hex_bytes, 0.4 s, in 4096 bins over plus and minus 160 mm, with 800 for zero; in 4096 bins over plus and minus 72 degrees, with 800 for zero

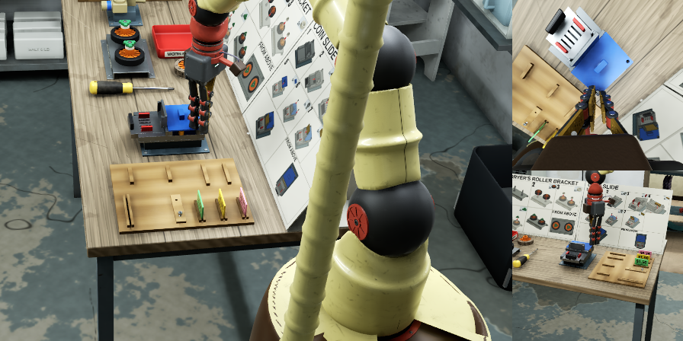R -19 1033 1555, 0 100 0, 52 0 86, 8. Base. Camera 1113, 6 60 80, 100 -10 0

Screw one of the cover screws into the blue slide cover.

7FC7FE8057F47FD872F34800800800
